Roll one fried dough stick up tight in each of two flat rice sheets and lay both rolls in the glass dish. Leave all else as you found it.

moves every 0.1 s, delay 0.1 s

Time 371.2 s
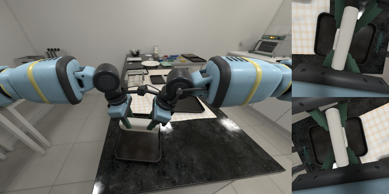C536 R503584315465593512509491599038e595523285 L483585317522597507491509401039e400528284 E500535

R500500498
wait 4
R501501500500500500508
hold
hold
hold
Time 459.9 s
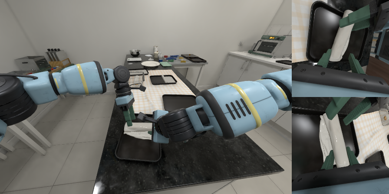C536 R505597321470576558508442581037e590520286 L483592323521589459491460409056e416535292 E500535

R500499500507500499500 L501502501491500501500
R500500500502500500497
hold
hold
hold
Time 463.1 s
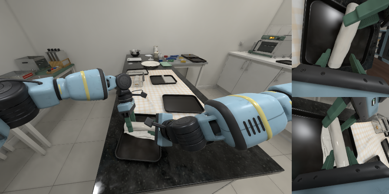C536 R505596321456566561508436576035e598526285 L484599321520590462492463408061e416538292 E500535

hold
L500500500500500500497
hold
L500500500500500500497
L500500500
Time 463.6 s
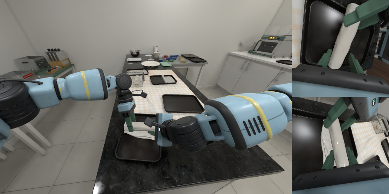C536 R505596321456566561508436576035e598526285 L484599321520590462492463408052e416538292 E500535

L500500500500500500497
hold
L500500500500500500497
hold
L500500500500500500497
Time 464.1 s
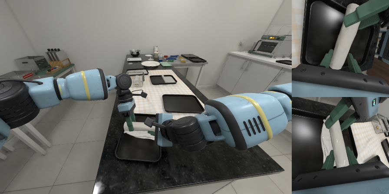C536 R505596321456566561508436576035e598526285 L484599322520590462492463407046e416538292 E500535

hold
L500500499500500500497
hold
R500499500500500500500 L500500500500500500497
L500500500
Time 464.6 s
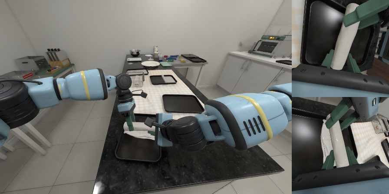C536 R505596321456566560508436576035e598526285 L484599321520590462491463407040e416538292 E500535

R500500500
hold
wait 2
R500498502500500500514
R501496503500501499523
R505494499500503497500
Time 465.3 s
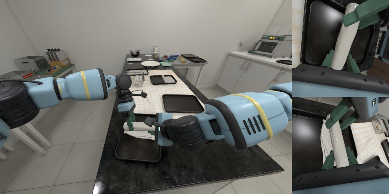C536 R505596321456567560507436576035e598526285 L484599322520590462491463407040e416538292 E500535

R507492494499506494500
R506490488496507493500 L499501500500499500500
R504490486492506493500
R502493491488504496500e492478493
R501495497485501499500 L501499501e502496500
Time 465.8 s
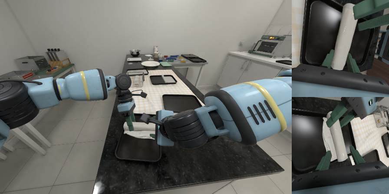C536 R507591317469576557507442581058e594517283 L484599321521590462492463407039e416538292 E500535

R501496501484500501500
R500497502485500502500 L500498501
R500499502485500502500
R499499503485500502500 L500499500
R500500503485500501500
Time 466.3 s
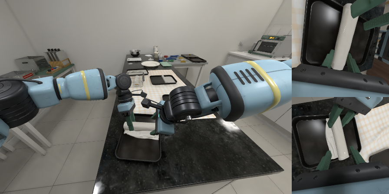C536 R507590318467588534509467594058e595513281 L484599322521590462492463407039e416538292 E500535

R501500502484500501500 L501499500
R500499503484500502500
R500500503485500502500 L500499501
R500500503485500502500 L500499501
R500500503485500501500 L500499500
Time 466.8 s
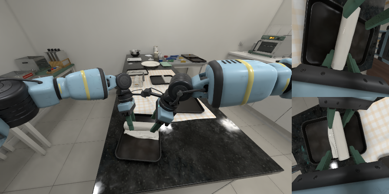C536 R507589319465593507509496599058e595520284 L485598322521590462492463407039e416537292 E500535

R500500502485500501500
R499501502485500502500 L499499499
R499502502485500502500
R500504502485500501500 L500499500
R499504502485500501500
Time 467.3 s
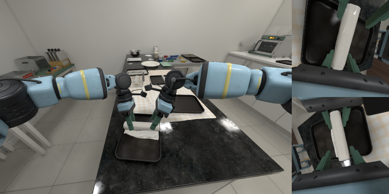C536 R507590320462590480509525596058e592529288 L484598322521590462492463407039e416537292 E500535

R499504501486500501500
R499502501491500501500e492506504
hold
hold
hold
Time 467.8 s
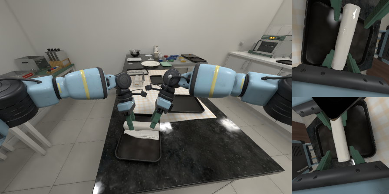C536 R507591321461585466509541591058e587534291 L484598322521590462492463407039e416537292 E500535

hold
R500503500500500500503
R499507499
R498508499500500500497
R497508500
R497508499
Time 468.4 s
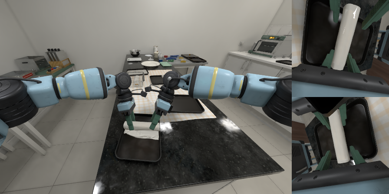C536 R506593320461585466508541591058e587535291 L484598322521590462492463407039e416537292 E500535

R497508498
R497506497
R497505496
R498503498500500500503
hold
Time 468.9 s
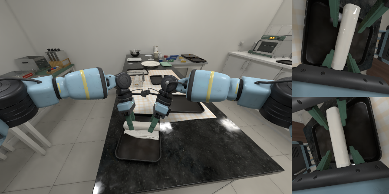C536 R505597319461585466509540591058e586537292 L484598322521590462492463407039e416537292 E500535

R500500500500500500497
hold
R500500500500500500497
hold
R500500500500500500497
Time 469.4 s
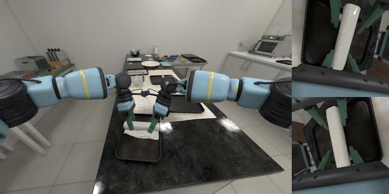C536 R505597319461585466509540591055e586537292 L484598322521590462492463407039e416537292 E500535

hold
R500500500500500500497
hold
R500500500500500500497
hold
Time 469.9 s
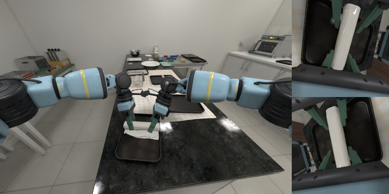C536 R505597319461585466509540591049e586537292 L484598322521590462492463407039e416537292 E500535

R500500499500500500497
hold
R500500500500500500497
hold
R500500500500500500497
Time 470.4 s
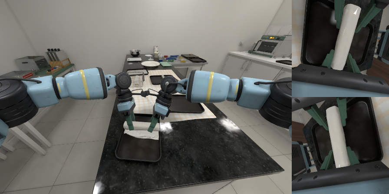C536 R505597319461585466509540591040e586537292 L484598322521590462492463407039e416537292 E500535

hold
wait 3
R500500500505500500500 L500501500505500500500
R500501500509500499500 L500501500510500499500
R499500500512500499500 L500501500512500499500
R499500500513500499500 L500501501512500499500
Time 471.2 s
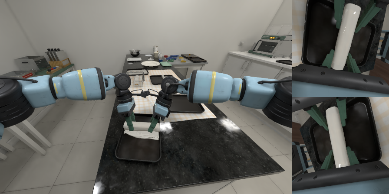C536 R505597319461588472509534594039e587535291 L484598321521593469491470405039e413536291 E500535

R500501500513500499500 L500501501513500498500
R500501500514500499500 L500502501515500498500e486487492
R500501501516500498500e505481493 L500502501516500499500
R501500501516500498500 L500500501516500499500
R500499501517500499500 L499499501517499498500
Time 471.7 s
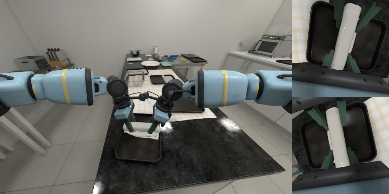C536 R505598319464593496510508599039e591527288 L484599322523597494491496401039e406530287 E500535

R500501501518500498500 L499501501518499498500
R501499502518500498500 L499500501518500498500
R502498501518500498500 L499499501518500499500
R501498501517500498500 L500498502518500499500
R501498501516500498500e499496499 L500498502517500499500
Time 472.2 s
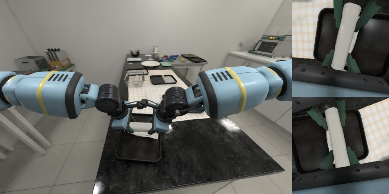C536 R505598320467590527509474596039e590516285 L484599323526593526491529405039e400525283 E500535

R500498501516500499500 L499498502515500499500
R501499502515500499500 L500499501515500499497
R501499501514500498500 L500499500514500499500
R500498500513500498500 L499498501513500498500
R500498500512500499500 L499498501512500499500
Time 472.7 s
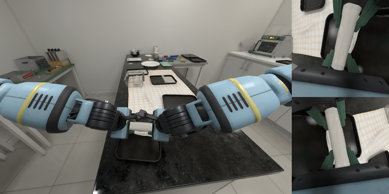C536 R505597321469580552508448585039e589517285 L485598323529581551492555417039e398525282 E500535

R501499500511500499500 L499498500511500499500
L500499500507500500500
R500500500502500500500
hold
hold
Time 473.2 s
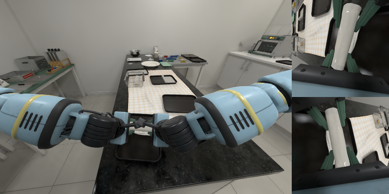C536 R505597321469571563507436576039e589519286 L485597323530572563493567426039e397529283 E500535

R501498502500500500514
R501496502500500500519
R502494499e500492496
R503493493499500499500 L500499500e500496499
R503491489496500500500
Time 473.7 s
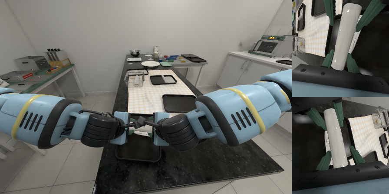C536 R505595321469571563507435576058e589518285 L484597323529572563493567426039e397529282 E500535

R503490489492500501500
R503493493487500501500e511494494
R502495499484500501500e512502496
R501496502483500501500
R500498502483500501500
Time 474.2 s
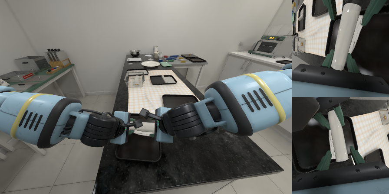C536 R507591317469581550508450586058e593514282 L484597324530572563493567427039e397528282 E500535

R500496503484500502500
R501499503483500502500
R501499503483500502500
R501499503483500502500
R500499503483500502500
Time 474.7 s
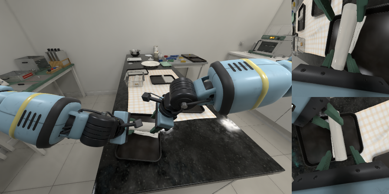C536 R507589318466592522509480597058e595517283 L484597323529572563493567426039e397527282 E500535

R500500503483500501500 L500500500
R500501503483500501500
R500501504484500502500e492513508
R500501504484500502500
R500501503483500502500
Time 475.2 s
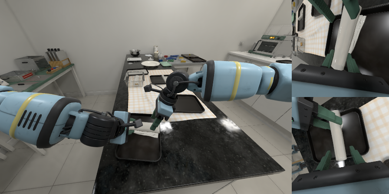C536 R507589320463593492509512599058e593526287 L484597323529572563493567426039e397527282 E500535

R499502502483500502500
R499502503484500501500
R499503502484500501500
R499504501484500502500
R499503500490500501500
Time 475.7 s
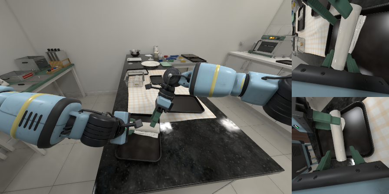C536 R507590322461585464509542590058e586535292 L484597323529572563493567426039e397528282 E500535

hold
hold
hold
hold
R499503498500500500497
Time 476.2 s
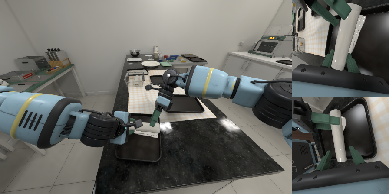C536 R507591322460581457508550586058e584538293 L484597323529572563493567426039e397528282 E500535

R498506495
R498508494
R498508495501500500500
R497508496
R497507496
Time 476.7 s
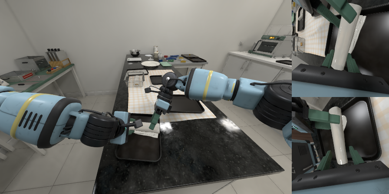C536 R506594320460581457508550586055e585539293 L484597323529572563493567426039e397528282 E500535

R496507495500500500503
R496507496
R497504498500500500497
hold
R500500500
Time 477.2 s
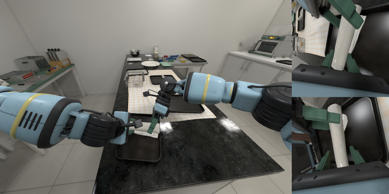C536 R504597318460581457508549587054e584540293 L484597323529572563493567426039e397528282 E500535

R500500500500500500497
hold
R500500500500500500497
hold
R500500500500500500497
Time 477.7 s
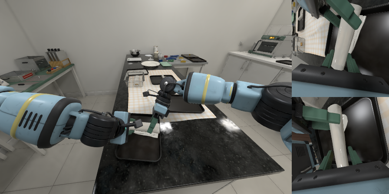C536 R504597318460581457508549587049e584541293 L484597323529572563493567426039e397528282 E500535

hold
R500500500500500500497
hold
R500500500500500500497
hold
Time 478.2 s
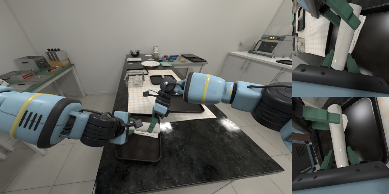C536 R504597318460581457508549587043e584541293 L484597323529572563493567426039e397528282 E500535

R500500500500500500497
hold
R500500500500500500497
hold
R500500500500500500497
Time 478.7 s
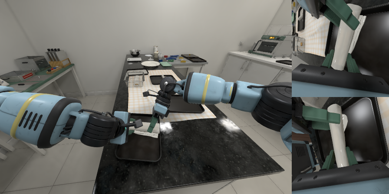C536 R504597318460581457508549587035e584541293 L484597323529572563493567426039e397528282 E500535

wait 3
L500498502500500499514
L500496503500500499521
L498494498
R500500500500500500497 L496492492499500500500
L495489488496500500500
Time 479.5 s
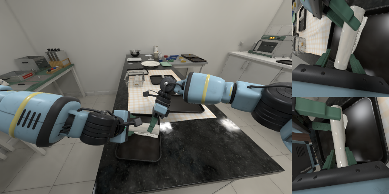C536 R504597318460581457508550587032e584541293 L484596324530572563493568427060e396527282 E500535

R501500500500500500497 L495489488492500500500
L496491493487500501500
L498494498484500502500
L500495501483500502500
L500496503482500502500
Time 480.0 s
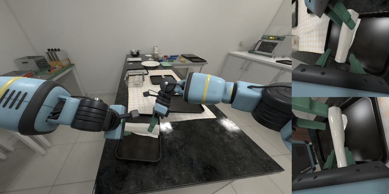C536 R504597318460581457508549587028e585541293 L482591319529582549493553416060e394520278 E500535

L501498503482500502500
R500499501 L501499502483500501500e510500506
L501499502483500501500
R500499500 L500500503482500502500
L501501503482500502500
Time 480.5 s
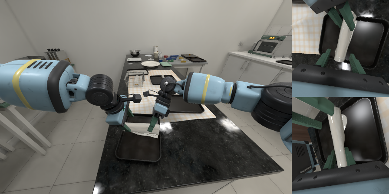C536 R504597318460581457508549587028e584541293 L482590321526594520492523403060e398520280 E500535

R500498500 L501500503483500501500
L501500503483500501500
R500499500 L500500504483500502500
L500501504483500502500e520509511
R501500501 L501502503483500502500
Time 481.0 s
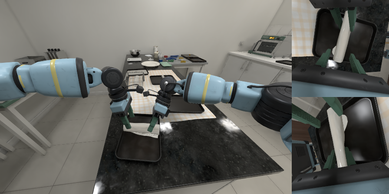C536 R504597318460581457508549587028e584541293 L482589322524596488491490401060e406526286 E500535

L501502503483500502500
L501503502483500502500
L501503501483500501500
L501504501484500501500
L500503501490500501500
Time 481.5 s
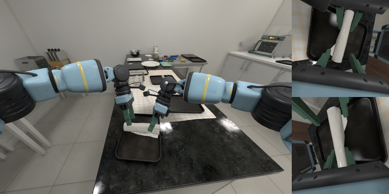C536 R504597318460581457508549587028e584541293 L483591324521588457492458410060e418534292 E500535

L500501500
R500499499
hold
hold
L500504498501500500497
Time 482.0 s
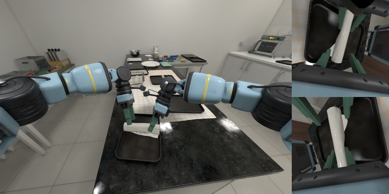C536 R504597318460581457508549587028e584541293 L483591324520584450492450414060e422537294 E500535

L500507496502500500500e495497499
Re499497500 L500508495503500501497
L502507496503500501500
L503506496
L501510495
